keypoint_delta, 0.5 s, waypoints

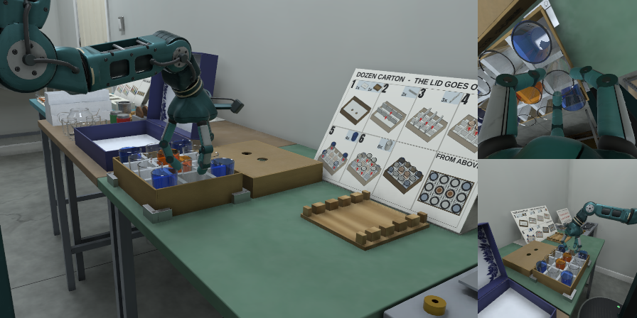R -94 270 892, 0 100 1, -46 1 -89, 47, tips 0 -31 152, 28 16 152, -28 16 152. Base. Camera 363, 0 28 96, 100 0 0

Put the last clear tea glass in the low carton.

R500508501494499485507499512t500509497i489493496m511496497 B500500500
